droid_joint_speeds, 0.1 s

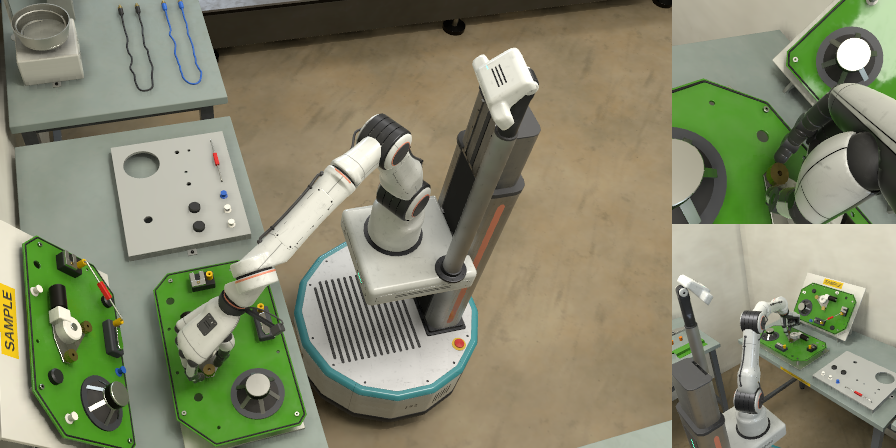R joints -33 20 90 -22 40 9, 643 374 53, 0 0 -100, 93 37 0, 15, tips 17 41 176, 26 92 178, 10 63 98, -14 59 88, -31 57 79. Torso joints 331. Base. Camera 690 1105 1601, -23 -55 -80, -96 26 9

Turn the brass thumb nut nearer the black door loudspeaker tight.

[0.00, 0.00, 0.00, 0.00, 0.00, 0.00, 0.97, -0.038, 0.028, 0.001, 0.038, -0.031, 0.001, 0.000, 0.000, 0.000, 0.000, 0.000, 0.000, 0.000, 0.000, 0.000, 0.000, 0.000, 0.000, 0.00]
